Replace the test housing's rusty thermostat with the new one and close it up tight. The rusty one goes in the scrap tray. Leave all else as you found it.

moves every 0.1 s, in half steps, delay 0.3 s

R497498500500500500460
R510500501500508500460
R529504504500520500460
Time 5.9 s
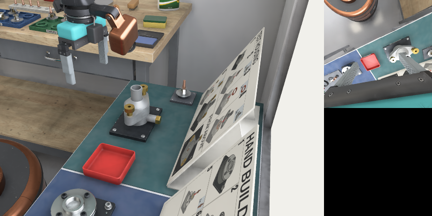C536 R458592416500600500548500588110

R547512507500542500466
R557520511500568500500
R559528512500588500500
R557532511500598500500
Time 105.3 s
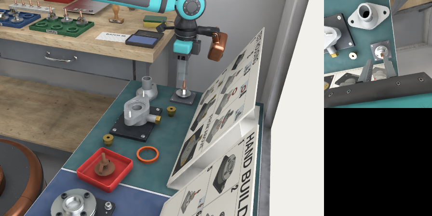C536 R521622467500600500529500596030

hold
R499512501
R496528502
R496538502
R496534502
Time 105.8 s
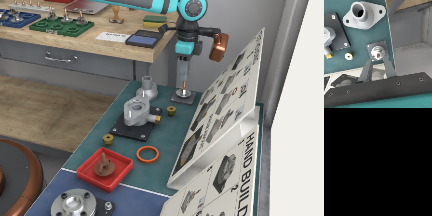C536 R521623468500600500529500596030

R496522499
hold
hold
hold
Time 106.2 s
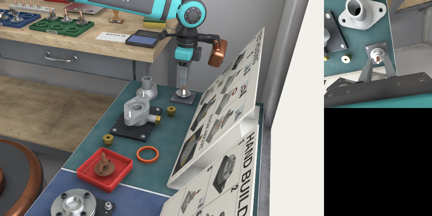C536 R521629468500600500529500596030

R497496500500500500470
hold
hold
hold
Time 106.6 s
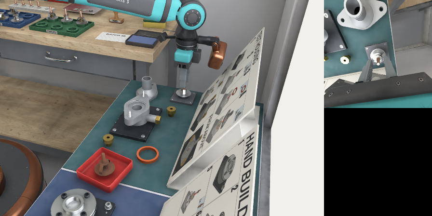C536 R521630468500600500529500596017

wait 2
R497476500
R494452497
R478424483500504500500
R457410461500510500500
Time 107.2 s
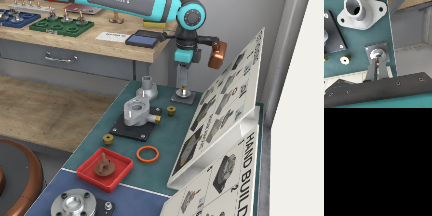C536 R521630468500600500529500596007

R433414434500518500500
R413426414500524500500
R401444401500528500500
R392458396500528500500
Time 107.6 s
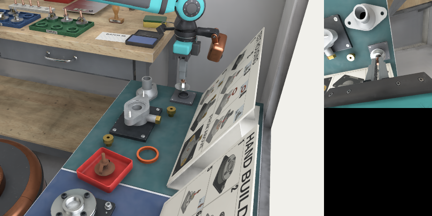C536 R518619465500600500532500595007

R388474394500530500500
R387490396500528500500
R398506406499524501500
R415518421499518501500
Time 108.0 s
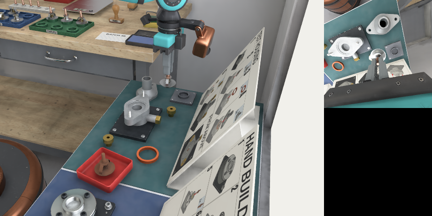C536 R503611450500600501545499589007

R442528445
R464532468
R481524485
R490514493
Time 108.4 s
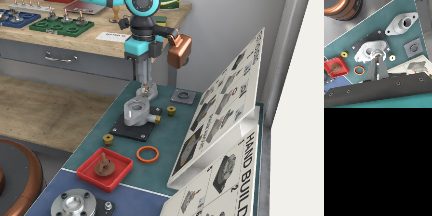C536 R488612436500600501556499583007

hold
hold
hold
hold
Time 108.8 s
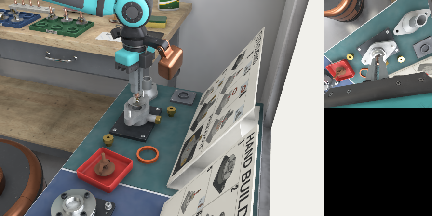C536 R485616433500600500557500582007

R497506500
R499514501
R499520501
R499520501
R499516499
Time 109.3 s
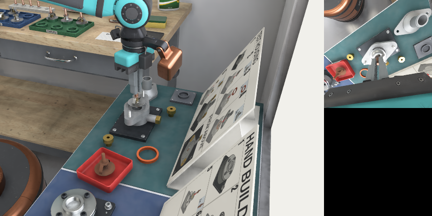C536 R485617433500600500557500582007

R497512497
R497508497
hold
hold
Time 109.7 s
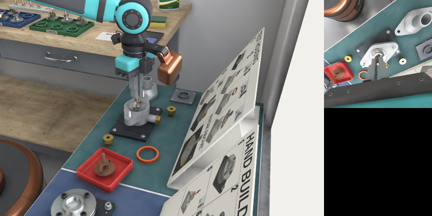C536 R485620433500600500557500582007

R497500500500500500523
hold
hold
hold
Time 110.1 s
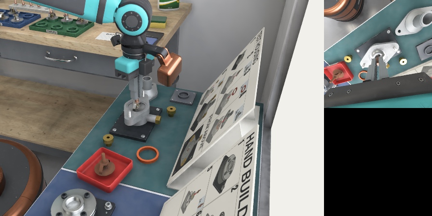C536 R485621433500600500557500582007

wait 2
R498476496
R501458490500498500540
R508446467500494500500
R514450440500486500500
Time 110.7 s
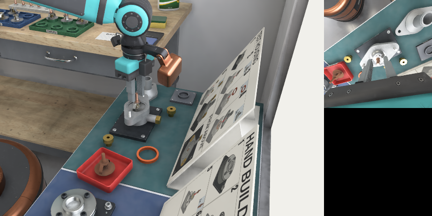C536 R485621433500600500557500582030

R523476405500480500500
R529504381500474500500
R531538372500470500500
R530564374499468499500
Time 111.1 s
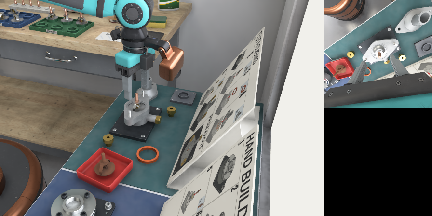C536 R487614428500600500554500584070

R526588387499468499500
R520600403499472499500
R515598430500480500500
R507584456
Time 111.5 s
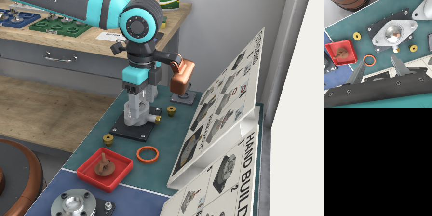C536 R492620409500600501540500592070

R503554479499494499500
R500528492
hold
hold
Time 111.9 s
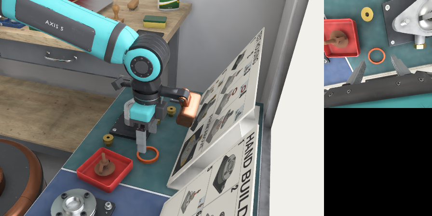C536 R494635398499600501530499596070

hold
hold
R497508500
R497520500
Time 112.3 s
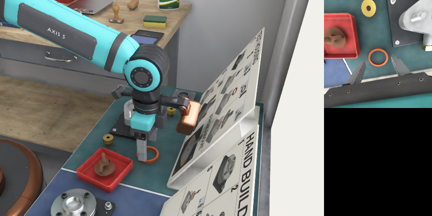C536 R494637397500600500529500596070

R496526502
R496526502
hold
hold
hold
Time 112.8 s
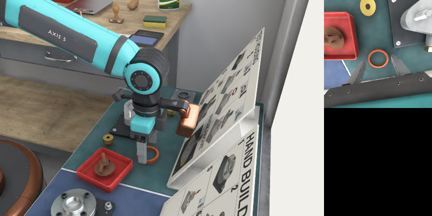C536 R494641397500600500529500596070

hold
R499498499500500500480
hold
hold
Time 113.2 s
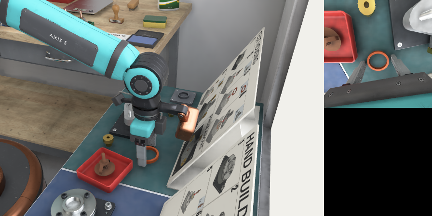C536 R494642397500600500529500596070

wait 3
R499478501500500500490
R499456504
R498426514
R493406529
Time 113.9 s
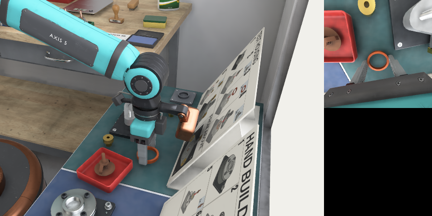C536 R494642397500600500529500596057

R487396553
R480392573
R474398592
R470406599
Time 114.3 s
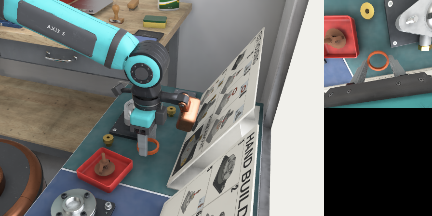C536 R494632400500600500529500596057

R468420608
R467442612503500500500
R469478604
R474514589
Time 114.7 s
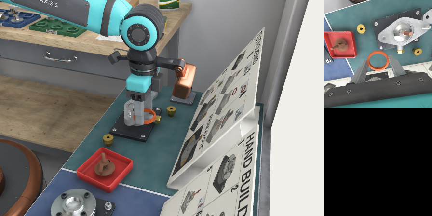C536 R491616414500600499529501596057

R482546562
R488564537
R491566516
R493554505
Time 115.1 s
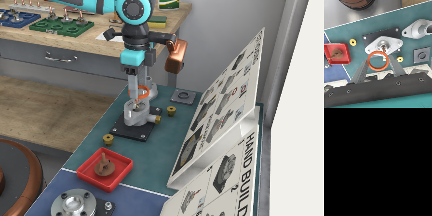C536 R486613429500600500529500596057

R493534502
hold
hold
hold
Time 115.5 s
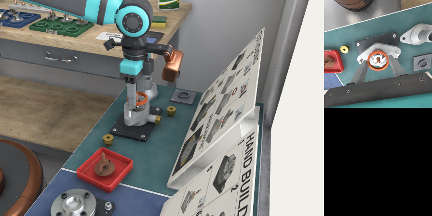C536 R485623433500600500529500596057

hold
R499504501
R499512501
R499516501
R499516501
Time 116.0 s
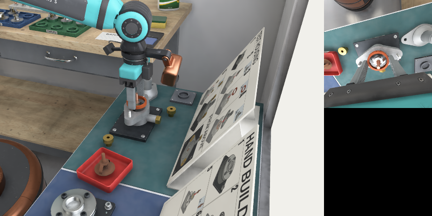C536 R485625433500600501529499596057

hold
hold
hold
R496500499500500500514
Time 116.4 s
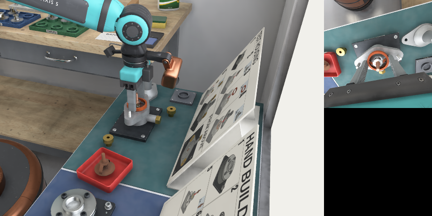C536 R485627433500600501529500596057

hold
hold
R497496500
hold
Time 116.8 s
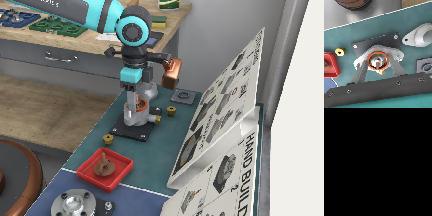C536 R485628433500600500529500596069

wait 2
R497474500
R499450504
R501418520
R504402541500500500479
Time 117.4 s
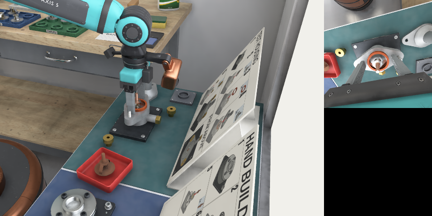C536 R485628433500600500529500596071

R508410575
R513432606
R517470631
R518502642
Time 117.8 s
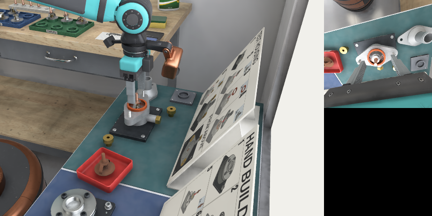C536 R485616437500600500529500596050

R518534639
R516556629
R511568599
R508568566
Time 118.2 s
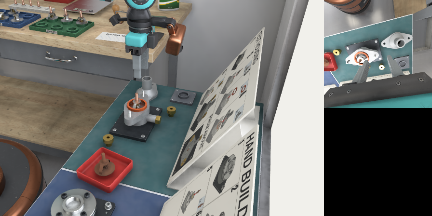C536 R488612456500600500529500596050

R502548534
hold
hold
hold
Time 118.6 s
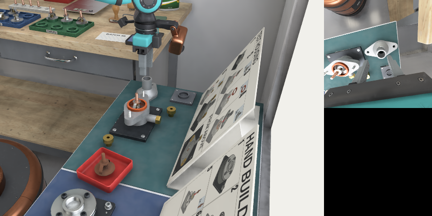C536 R490622472500600500529500596050

hold
R497514500
R499528499
R499542499
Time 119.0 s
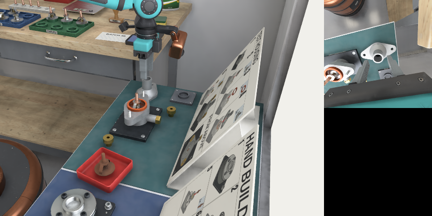C536 R491624473500600500529500596050

R499544499
R499538499
R497528500
R497516500
